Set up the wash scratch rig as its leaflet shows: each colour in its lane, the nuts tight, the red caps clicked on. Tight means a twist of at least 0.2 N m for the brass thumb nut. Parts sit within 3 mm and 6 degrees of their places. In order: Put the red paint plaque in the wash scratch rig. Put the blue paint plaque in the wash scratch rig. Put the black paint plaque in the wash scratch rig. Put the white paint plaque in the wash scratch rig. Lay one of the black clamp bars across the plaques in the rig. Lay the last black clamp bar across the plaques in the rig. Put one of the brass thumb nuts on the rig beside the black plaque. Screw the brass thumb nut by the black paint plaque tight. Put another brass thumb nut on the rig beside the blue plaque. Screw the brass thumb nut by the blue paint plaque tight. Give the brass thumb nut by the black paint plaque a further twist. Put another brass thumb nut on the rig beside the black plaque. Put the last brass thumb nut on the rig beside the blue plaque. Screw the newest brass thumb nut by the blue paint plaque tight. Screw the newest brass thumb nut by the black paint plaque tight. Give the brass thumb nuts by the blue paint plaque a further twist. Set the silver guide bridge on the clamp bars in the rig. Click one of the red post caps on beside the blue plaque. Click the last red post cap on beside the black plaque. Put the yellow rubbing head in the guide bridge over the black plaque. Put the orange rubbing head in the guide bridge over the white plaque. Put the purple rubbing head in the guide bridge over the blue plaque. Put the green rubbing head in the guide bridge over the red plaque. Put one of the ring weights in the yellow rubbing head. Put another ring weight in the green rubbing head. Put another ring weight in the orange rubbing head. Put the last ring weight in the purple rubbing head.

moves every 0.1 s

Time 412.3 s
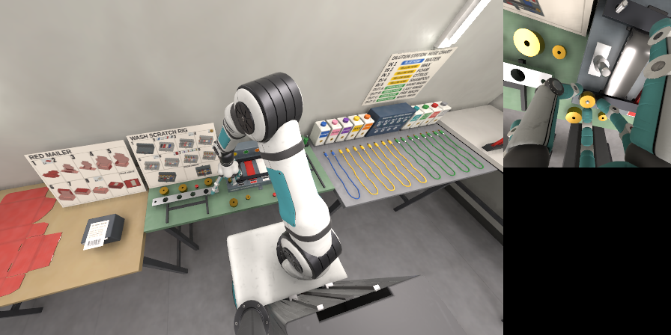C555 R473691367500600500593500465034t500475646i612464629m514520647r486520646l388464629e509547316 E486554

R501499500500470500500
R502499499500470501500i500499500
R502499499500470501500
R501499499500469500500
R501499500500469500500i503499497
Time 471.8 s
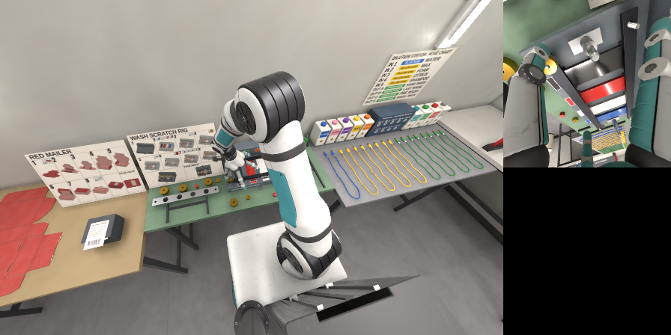C555 R488684378527595515584469545158t500408646i612463630m553573647r447573646l387464629e510546315 E486554

R506499505t500511504
R507499505
R508500504t500511504
R508500503
R508500501
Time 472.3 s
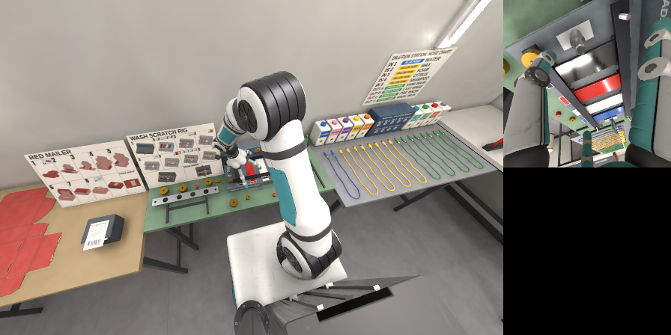C555 R491684381527595515584469544158t500418650i612463630m553573647r447573646l387464629e511547316 E486554

R507499500t500499499
R507499500t500493497
R507499500t500492497
R508499498t500493498
R508499496t500495498
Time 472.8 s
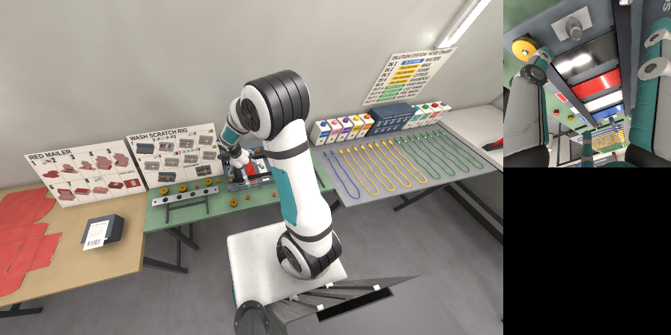C555 R494684381528595515584469544158t500412648i612463630m553573647r447573646l387464629e512546316 E486554

R507500495t500495498
R506500494
R505499494
R503499495t500495498
hold
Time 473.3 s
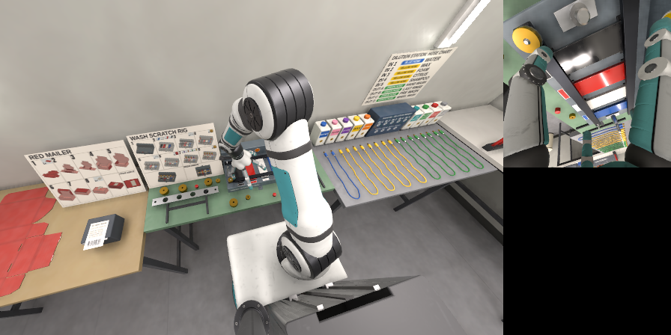C555 R496684379528595515584469544158t500411647i612463630m553573647r447573646l387464629e513545315 E486554

hold
Rt500495498
hold
Rt500494498
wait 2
R501499496
R501499493t500494497
R501499492
